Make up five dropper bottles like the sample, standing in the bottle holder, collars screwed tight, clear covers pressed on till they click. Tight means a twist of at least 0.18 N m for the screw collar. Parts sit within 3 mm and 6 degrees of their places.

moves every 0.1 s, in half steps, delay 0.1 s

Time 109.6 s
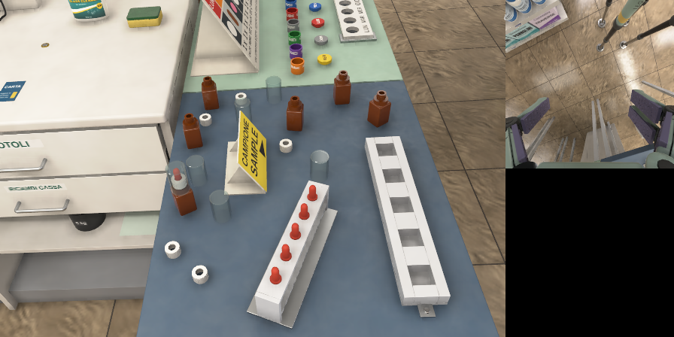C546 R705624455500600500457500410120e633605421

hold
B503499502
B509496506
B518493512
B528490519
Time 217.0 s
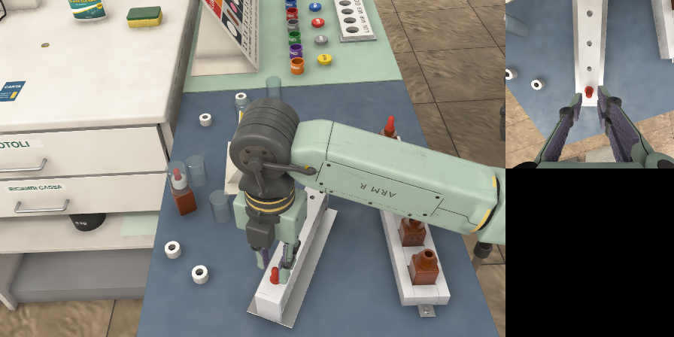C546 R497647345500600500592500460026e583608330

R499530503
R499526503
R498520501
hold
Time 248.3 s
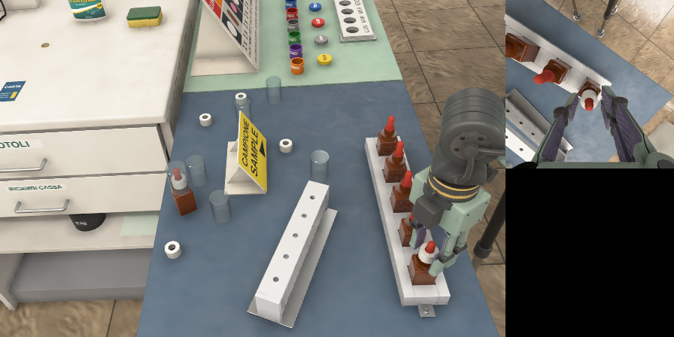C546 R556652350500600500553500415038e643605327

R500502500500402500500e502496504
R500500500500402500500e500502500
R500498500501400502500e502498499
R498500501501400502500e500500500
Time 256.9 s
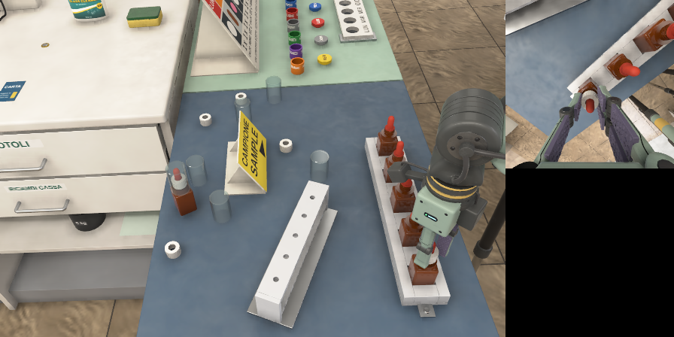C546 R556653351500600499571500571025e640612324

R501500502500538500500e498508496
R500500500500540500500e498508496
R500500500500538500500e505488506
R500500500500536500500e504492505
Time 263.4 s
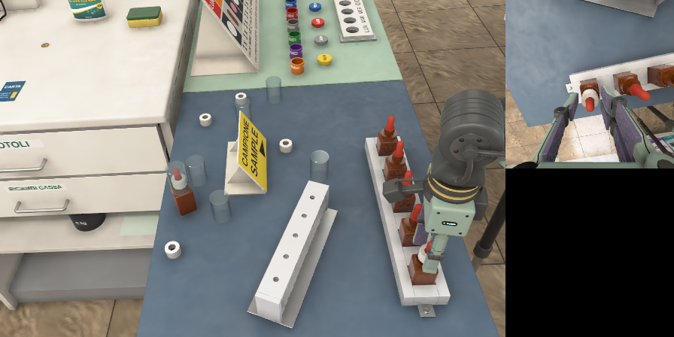C546 R557653350500600500514500599037e643605328

R500502500500400500500e500500500
R500502500500400500500e500502500
R500500500500400500500e499502498
R500500500500402500500e501496502
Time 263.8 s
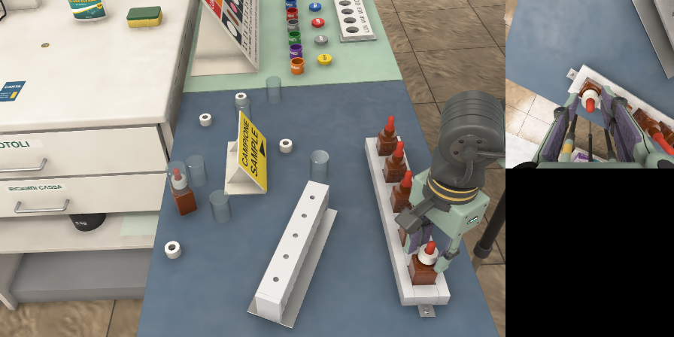C546 R556653350500600500449500586037e643605328

R500500500500402500500e500500500
R500500500500402500500e500500500
R500500500500400500500e500500500
R501500502500400500500e499502498
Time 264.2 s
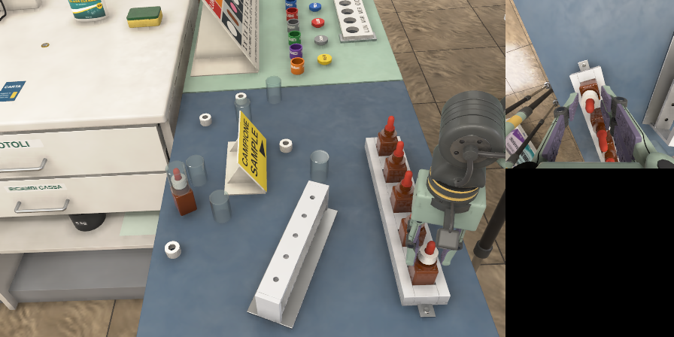C546 R556653350500600500402500520037e643605328

R501500502500402500500e499504498
R500500500500404500500e496508497
R500500500500418500500e501496502
R500500500500438500500e501496502
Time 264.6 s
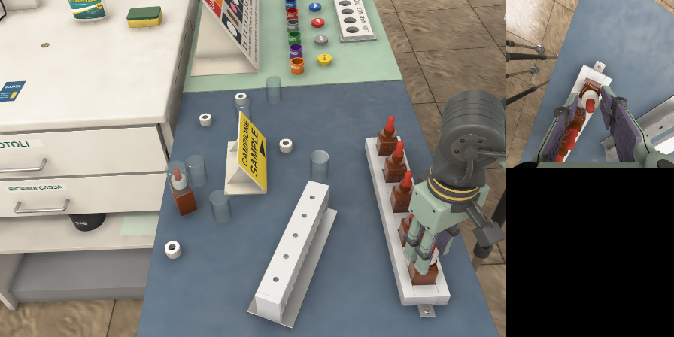C546 R556653350500600500413500451037e643605328

R502500499500466500500e500502500
hold
R500500500
R500500500500500500485
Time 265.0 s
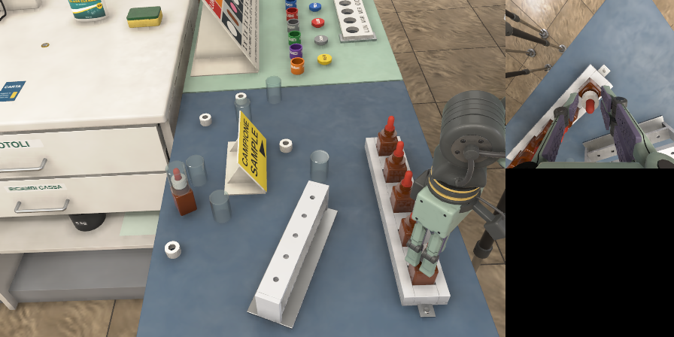C546 R557653350500600500425500433037e643605328

hold
R500500500
hold
hold
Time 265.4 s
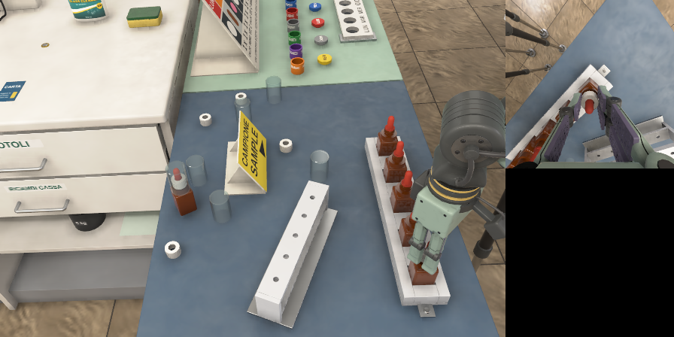C546 R557653350500600500426500433026e643605328

hold
R500500500500516500500
R500500500500530500500
R500500500502536499500
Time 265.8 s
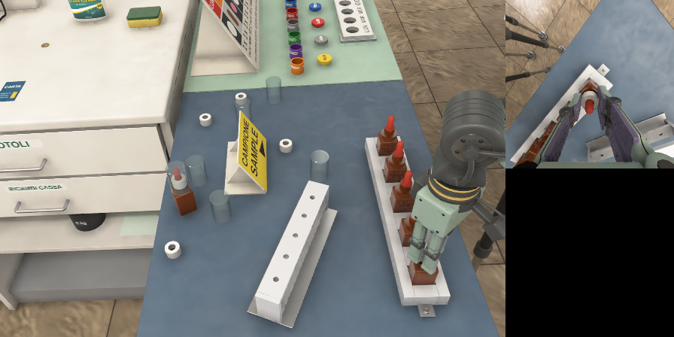C546 R557653350500600500423500437026e643606327

R501500497502536499500
R501498497500536500500
R499498498499536498500
R498500501499536498500
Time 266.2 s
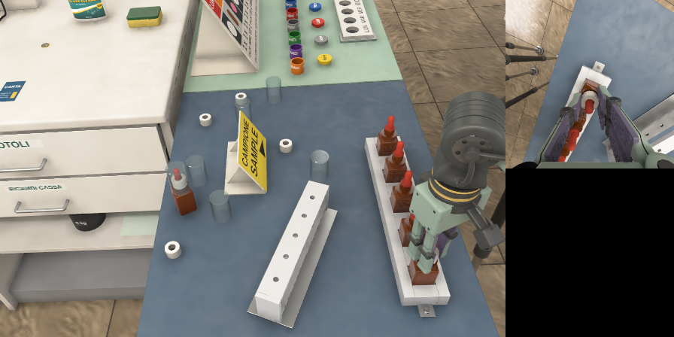C546 R557653350500600501407500463026e642610325

R498500501500536500500e495502498
R500500500500536500500e503488505
R500500500500534500500e501496502
R500500500500534500500
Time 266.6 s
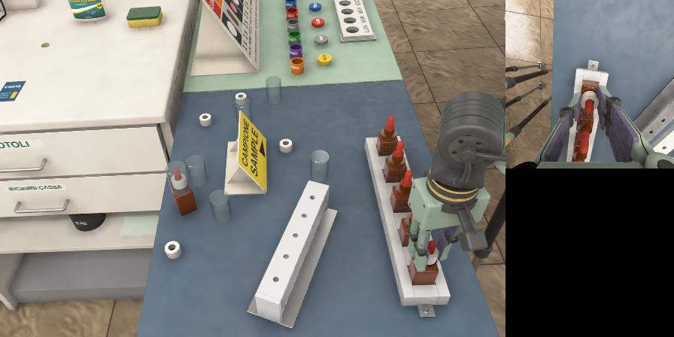C546 R556653350500600500401501490026e641610325

R500500500500536500500
R500500500500538500500e500500500
R500500500500538500500e508484507
R503500501500534500500e504494503
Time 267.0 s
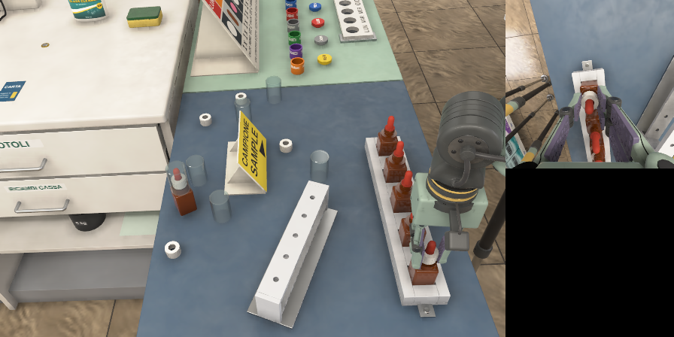C546 R556653350500600500402500518026e641612324

R503500501500534500500e497510495
R500500500500536500500e493514495
R500500500499536498500e496498500
R498500501499536498500e501484506
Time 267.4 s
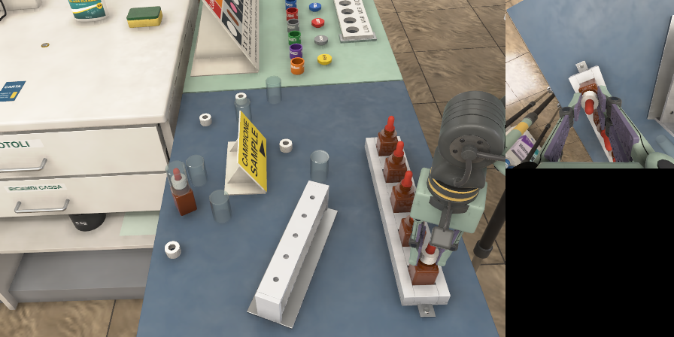C546 R556653350500600500408500540026e641612324

R497500499500536500500e499492503
R499500498500536500500e496506497
R500500500500536500500e500498500
R500500500500536500500e505486506
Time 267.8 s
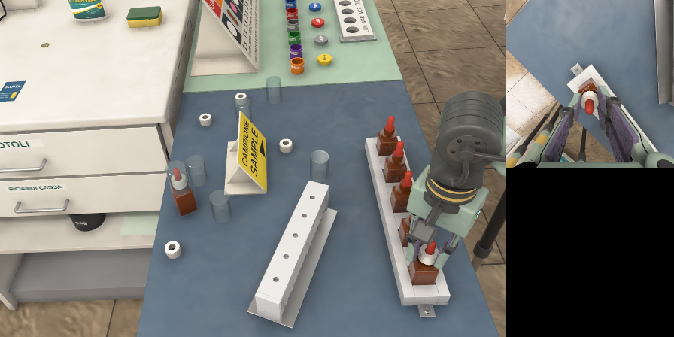C546 R556653350501600500425500566026e640612324

R500500500500536500500e502494504
R500500500500534500500
R500500500500536500500
R500500500500536500500e499500498
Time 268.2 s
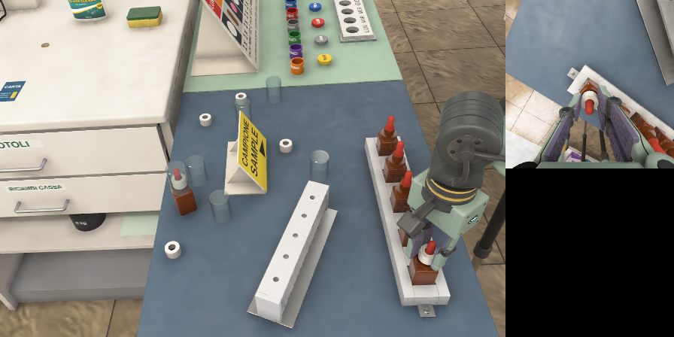C546 R556653350500600500443500582026e641611325

R500500500500532500500e505482506
R500500500500520500500e505484506
R500500500500508500500
hold
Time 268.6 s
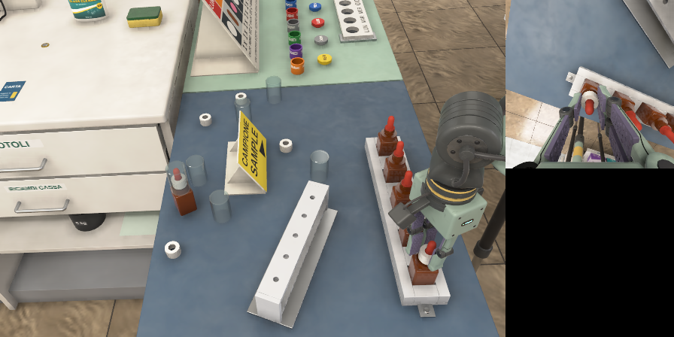C546 R556653350500600500463500593026e641610325

hold
R500500500500514500500
R500500500500528500500
R500500500500534500500
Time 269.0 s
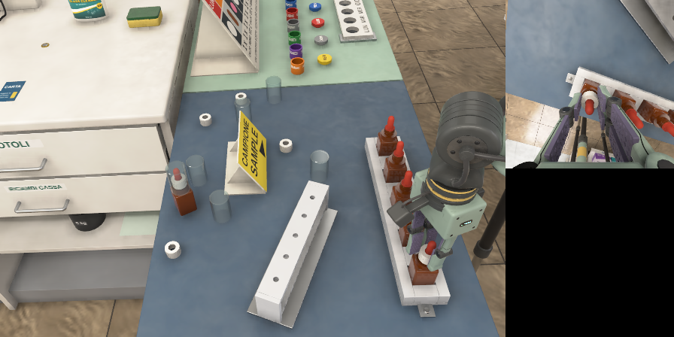C546 R556653350500600500470500595026e641611325

R498500501500534500500e498496501
R500502500500534500500e504482507
R500500500498534501500e504492505
R500500500498534501500e499508498
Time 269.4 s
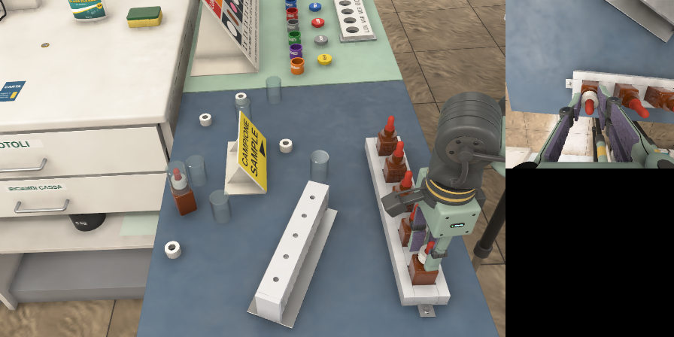C546 R556653350500600500495500600026e640611325

R501498502500536500500e496512495
R500498500500534500500e500498500
R500500500500534500500e504486505
R500502500500534500500e504494503
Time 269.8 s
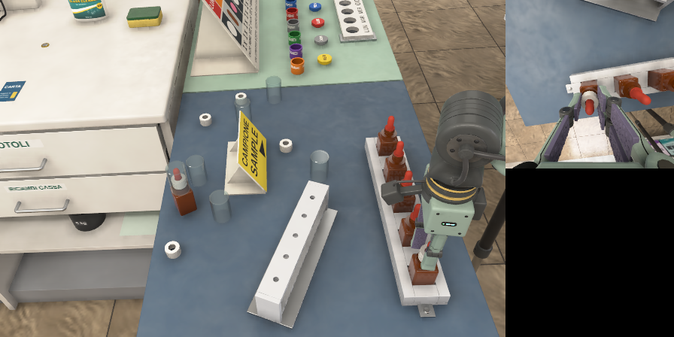C546 R556653350500600500521500598026e640612324

R503502501500534500500
R501500502500534500500
R501500502500534500500e497498499
R501500502499534498500e504484507
